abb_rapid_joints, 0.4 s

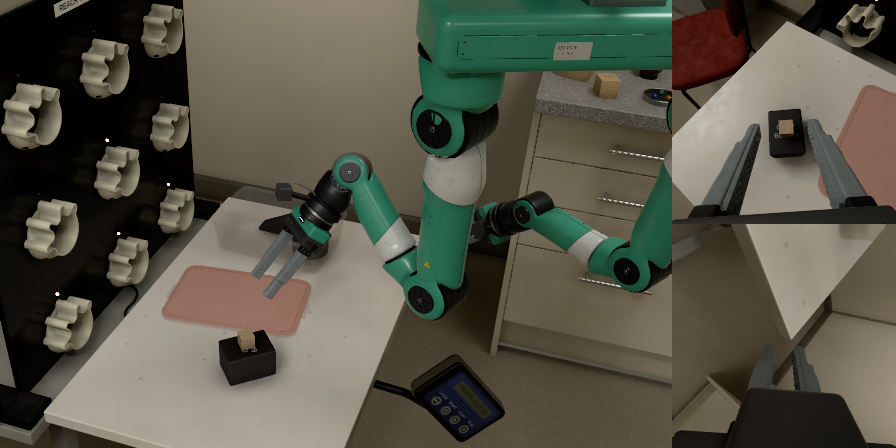R joints -31 1 94 0 -47 -90, 394 39 63, 64 39 -66, 56 34 75, 18. L joints 42 -7 143 141 111 42, 92 471 190, -18 62 -76, 96 28 0, 50. Torso joints 259. Base. Camera -1060 532 1040, 83 -13 -54, -13 -99 4
T_ROB_R: MoveAbsJ [-31.2,1.4,94.3,0.0,-46.7,-90.0], vmax, fine, tool0;
T_ROB_R: g_MoveTo 18.0;
T_ROB_L: MoveAbsJ [41.7,-7.3,143.3,141.4,110.9,42.4], vmax, fine, tool0;
T_ROB_L: g_MoveTo 49.8;
Set_torso [259.0];
Set_base [0.0,0.0,0.0];

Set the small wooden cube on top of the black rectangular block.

Stop;
